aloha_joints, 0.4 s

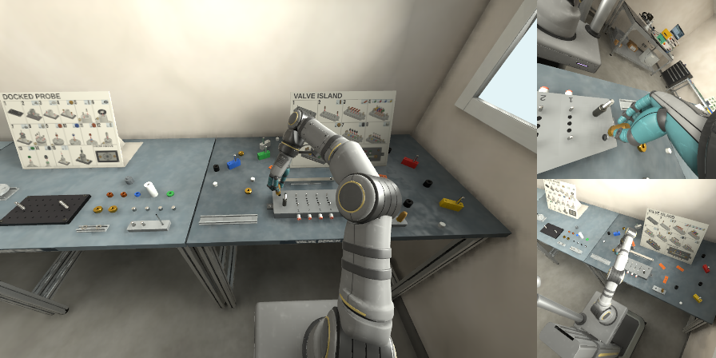R joints 16 42 37 62 8 100 -116, 474 108 77, 0 -1 -100, -69 72 -1, 9, tips 13 28 105, 18 48 105, 3 50 106. Torso joints 425. Base. Camera 22 156 551, 72 -2 -70, -3 -100 0
[0.282, 0.733, 0.651, 1.084, 0.147, 1.749, -2.033, 0.11, 0.013, 0.028, 0.105, 0.018, 0.048, 0.105, 0.003, 0.050, 0.106, 0.425, 0.000, 0.000, 0.000]

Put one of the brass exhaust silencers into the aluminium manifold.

[0.279, 0.755, 0.645, 1.057, 0.138, 1.757, -2.039, 0.00, 0.012, 0.039, 0.101, 0.017, 0.043, 0.103, 0.004, 0.043, 0.103, 0.425, 0.000, 0.000, 0.000]
